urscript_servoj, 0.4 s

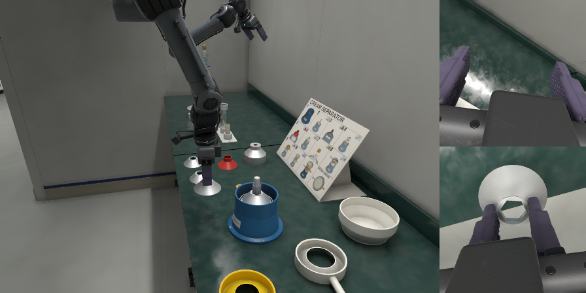R joints -13 81 -53 108 -25 -25 103, 151 -453 154, 0 0 -100, -13 -99 0, 36. L joints 16 22 -13 116 24 -94 14, 574 334 501, 61 25 -75, 40 -92 2, 94. Torso joints 767. Base. Camera 18 -1290 642, 19 89 -41, 98 -21 -2
servoj([-0.2320, 1.4110, -0.9322, 1.8776, -0.4383, -0.4372, 1.7945]) # right
rq_move(156) # right
servoj([0.2878, 0.3906, -0.2187, 2.0278, 0.4230, -1.6375, 0.2526]) # left
rq_move(0) # left
set_torso([0.767])
set_base([0.000, 0.000, 0.0000])

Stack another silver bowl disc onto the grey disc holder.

servoj([-0.1972, 1.5168, -0.8899, 1.9555, -0.5278, -0.3878, 1.8729]) # right
rq_move(163) # right
